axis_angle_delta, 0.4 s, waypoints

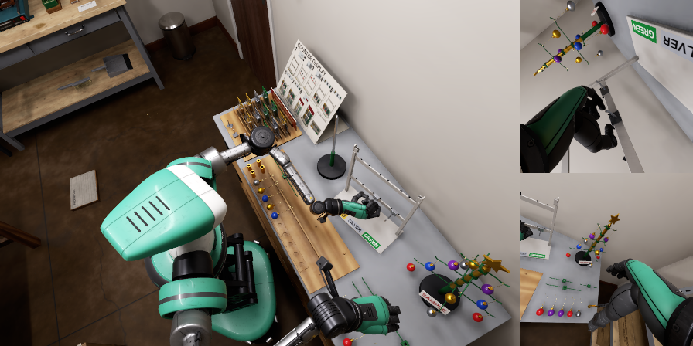R 506 -309 433, 0 0 -100, 100 0 0, 96, tips 15 -12 123, 21 106 124, 4 106 125, -13 107 122, -28 104 102. L 697 95 152, 84 53 -13, -54 84 -2, 18, tips 17 -24 107, 17 -70 107, 6 -43 74, -10 -40 65, -22 -40 59. Base. Camera 354 -392 1301, -5 51 -86, 98 -12 -13

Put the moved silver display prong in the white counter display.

right position: 0.0 0.0 0.0
left position: -0.2 -0.2 0.0; gripper: 1.8; thumb: 0.0 0.0 0.0; index: 0.0 0.0 0.0; middle: 0.0 0.0 0.0; ring: 0.0 0.0 0.1; little: 0.1 0.1 0.1
